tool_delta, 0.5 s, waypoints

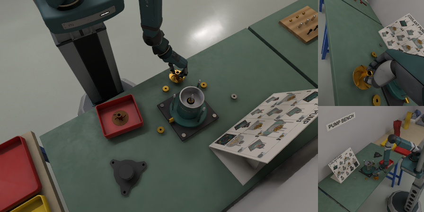R 89 787 572, 0 100 0, 95 0 -32, 14, tips 15 32 123, 20 62 125, 4 59 124. Base. Camera 837, 0 89 45, 100 0 0

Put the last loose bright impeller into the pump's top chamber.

R444534340499501513486t502517494i499487496m500496498
